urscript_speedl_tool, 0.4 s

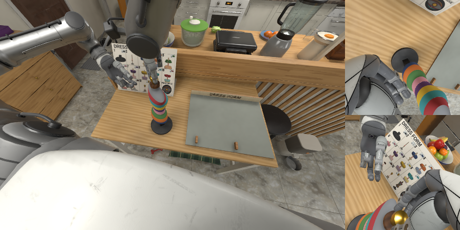R -66 280 326, 5 98 -20, -29 21 94, 21, tips 15 32 136, 26 69 137, 7 68 137, -11 44 71. L -178 356 387, 78 10 -62, 6 -99 -9, 27, tips 14 -24 135, 25 -68 137, 7 -66 137, -11 -43 72. Base. Camera 656, 0 86 52, 100 0 0

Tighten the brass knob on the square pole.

speedl(in_tool([0.003, -0.001, 0.000, 0.00, 0.00, 0.00]), a=5) # right
rq_move(241) # right
set_thumb([0.000, 0.000, 0.000]) # right
set_index([0.000, 0.000, 0.000]) # right
set_middle([0.000, 0.000, 0.000]) # right
set_ring([0.000, 0.000, 0.000]) # right
speedl(in_tool([-0.001, 0.000, 0.000, 0.00, 0.00, 0.00]), a=5) # left
rq_move(189) # left
set_thumb([0.000, 0.000, 0.000]) # left
set_index([0.000, 0.000, 0.000]) # left
set_middle([0.000, 0.000, 0.000]) # left
set_ring([0.000, 0.000, 0.000]) # left
set_base([0.000, 0.000, 0.000])
